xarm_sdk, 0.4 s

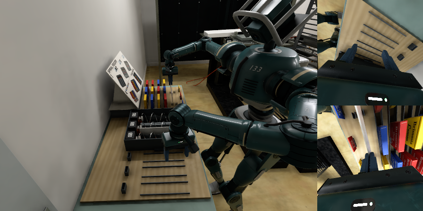R 326 -478 135, -3 1 -100, 98 -22 -4, 2. L 497 186 148, 3 -6 -100, 100 4 2, 72. Base. Camera 640 605 678, -16 -82 -55, -97 22 -5
right.set_servo_cartesian([325.8, -477.8, 134.8, -178.0, 0.0, 77.4])
right.set_gripper_position(15)
left.set_servo_cartesian([496.7, 186.3, 148.3, 178.6, 3.3, 92.2])
left.set_gripper_position(559)
base.move(0.0, 0.0, 0.0)

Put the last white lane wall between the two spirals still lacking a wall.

right.set_servo_cartesian([340.1, -436.9, 187.5, -179.8, 0.1, 66.4])
right.set_gripper_position(0)
left.set_servo_cartesian([496.6, 186.4, 148.3, 178.5, 3.4, 92.1])
left.set_gripper_position(555)
base.move(0.0, 0.1, 0.0)
